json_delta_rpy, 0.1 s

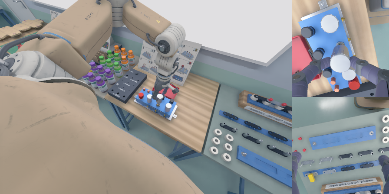R 452 -433 275, 0 0 -100, 0 100 0, 126, tips 0 -74 146, 0 74 147. L 356 222 112, 0 0 -100, -100 7 0, 25, tips 0 21 145, 0 -20 146. Base. Head 44 55. Camera 69 50 578, 41 40 -82, 70 -72 0

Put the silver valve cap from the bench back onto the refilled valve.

{"left": {"position": {"x": 0.1, "y": 0.0, "z": -4.1}, "grip": 0.08}}
